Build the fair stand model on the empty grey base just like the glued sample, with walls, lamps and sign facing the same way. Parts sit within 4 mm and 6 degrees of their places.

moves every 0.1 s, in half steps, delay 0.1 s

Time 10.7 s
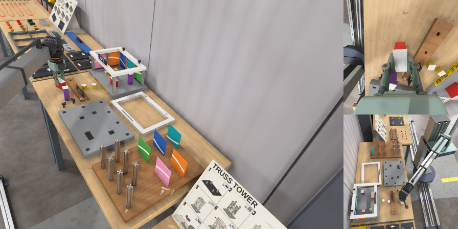C538 R366693539500600500551500586027e365637514

hold
R507466489500502500500
R516432477
R528404462502504500500
R538402448500506500500
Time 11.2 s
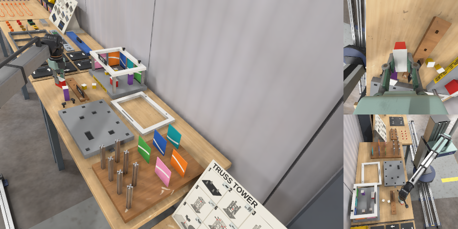C538 R368686536500600500552500586027e367628511

R550426430500508500500
R561452414500510500500
R572480400500512500500
R576492395500512500500
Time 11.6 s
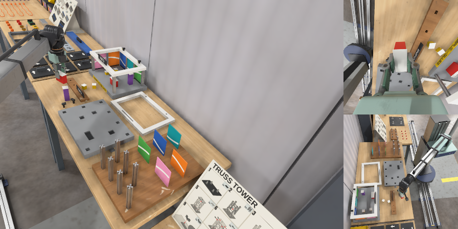C538 R375674526500600500555500583027e373620501

R577502391498512500500
R577506391498512500500
R578510392498512500500
R578512394500512500500
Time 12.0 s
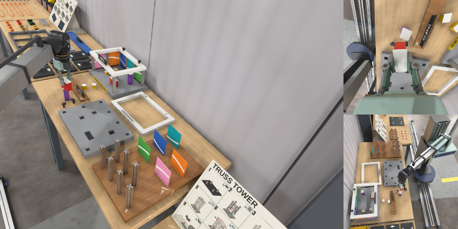C538 R390674505500600500562500578027e387620479

R578514394500512500500
R576516393500512500500
R576516393498512500500
R576516393498512500500
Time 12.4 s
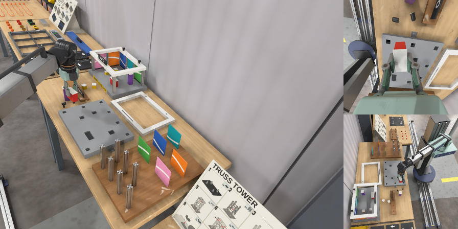C538 R404676487499600500567500574027e398623461

R576516393498512500500
R578516392498512500500
R577514391500512500500
R576516393500512500500
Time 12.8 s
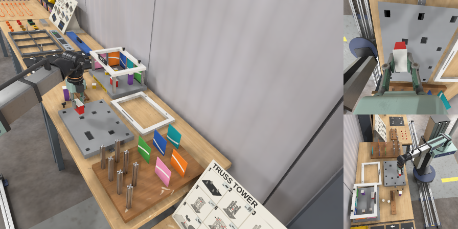C538 R416679471499600500572501569027e407625448

R573518397500512500500
R569524406498512500500
R553538427
R534548453499506498500
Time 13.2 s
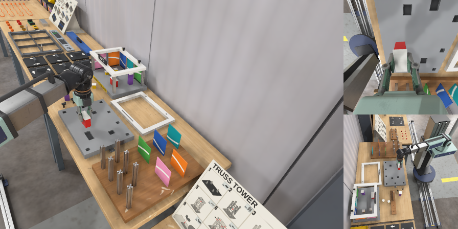C538 R430683451499600500577501563027e419629428

R516546477
R506532491
R503516497500500500500
hold
